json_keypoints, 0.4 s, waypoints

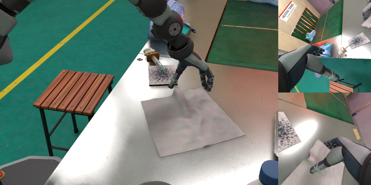R 540 -342 46, -17 4 -98, 97 -19 -17, 81, tips 13 -10 103, 18 89 104, 3 90 105, -11 90 102. L 434 -49 236, 0 0 -100, -100 0 0, 81, tips 13 10 103, 18 -89 104, 3 -89 105, -11 -90 102. Camera 130 -946 543, 32 75 -58, 90 -43 -5
{"right": {"points": [560.4, -346.1, 163.7, 491.3, -332.2, 54.3, 588.4, -351.6, 36.7], "thumb": [12.6, -10.4, 103.3], "index": [17.7, 89.0, 104.3], "middle": [3.5, 89.6, 104.7], "ring": [-10.5, 89.9, 102.2]}, "left": {"points": [433.9, -49.3, 355.5, 383.4, -49.1, 235.6, 484.0, -49.1, 235.4], "thumb": [12.6, 10.3, 103.3], "index": [17.8, -89.0, 104.3], "middle": [3.4, -89.5, 105.3], "ring": [-10.6, -90.1, 102.1]}}

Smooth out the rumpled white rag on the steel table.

{"right": {"points": [552.5, -345.5, 176.8, 483.3, -331.5, 67.5, 580.4, -350.9, 49.8], "thumb": [12.5, -10.2, 103.3], "middle": [3.5, 89.9, 104.7]}, "left": {"points": [434.2, -49.2, 355.3, 383.8, -49.1, 235.4, 484.4, -49.0, 235.2]}}
